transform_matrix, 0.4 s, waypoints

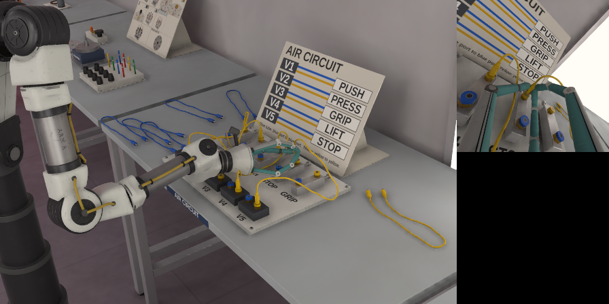R 496 -590 71, 74 -66 -15, -64 -75 15, 5, tips 0 -12 198, 5 6 198, -2 6 196. Base. Camera -910 -1111 902, 78 41 -48, 43 -90 -7
matrix: 0.212 -0.642 0.737 0.496 0.008 -0.753 -0.658 -0.590 0.977 0.145 -0.154 0.071; gripper: 0.005; thumb: 0.000 -0.012 0.198; index: 0.005 0.006 0.198; middle: -0.002 0.006 0.196
base: 0.000 0.000 0.000

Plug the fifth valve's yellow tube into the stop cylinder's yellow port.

matrix: 0.220 -0.643 0.734 0.492 0.006 -0.751 -0.660 -0.592 0.976 0.149 -0.161 0.060; gripper: 0.035; thumb: 0.000 0.017 0.187; index: -0.024 -0.014 0.181; middle: 0.024 -0.014 0.180
